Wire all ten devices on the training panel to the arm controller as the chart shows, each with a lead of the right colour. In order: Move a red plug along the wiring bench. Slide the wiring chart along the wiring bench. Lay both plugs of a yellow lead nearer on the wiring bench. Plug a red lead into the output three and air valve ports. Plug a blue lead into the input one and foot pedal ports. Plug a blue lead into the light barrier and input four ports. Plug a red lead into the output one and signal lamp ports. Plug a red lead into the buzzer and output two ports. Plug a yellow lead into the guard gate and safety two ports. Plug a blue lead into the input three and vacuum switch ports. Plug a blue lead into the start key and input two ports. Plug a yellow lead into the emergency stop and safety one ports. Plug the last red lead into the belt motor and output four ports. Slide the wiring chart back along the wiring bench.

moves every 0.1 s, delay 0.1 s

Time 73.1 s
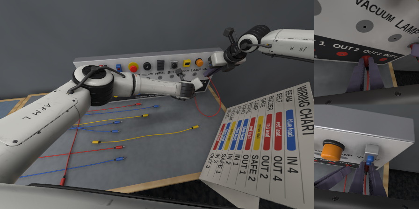C549 R567586381491584554599500516011e607516280 L552610379538560570577437512012e460544307 E506549

hold
hold
hold
hold
R500500500500500500512 L499501502500499500512
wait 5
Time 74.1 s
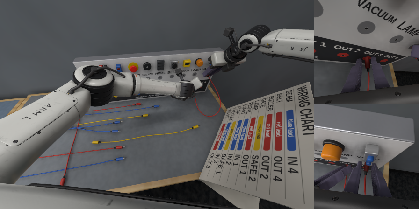C549 R568586381491584554599500516023e607516279 L551610380537560570577437513024e460544307 E506550

hold
R501496496 L497494490
R502490489 L492486476500500501500
R502487480500502500500 L486478466499500503500
R502487472500504500500 L482475461498501506500
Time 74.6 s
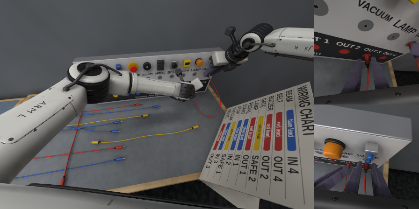C549 R568584379491584554599500516023e609515278 L550607375537561570577438513024e457541308 E506550

R502491468500505500500 L478475461497501509500
R500495466500507500500 L476476461497501509500
R498495466499508500500 L471477464496500510500
R497493466499508500500 L464479468496500510500
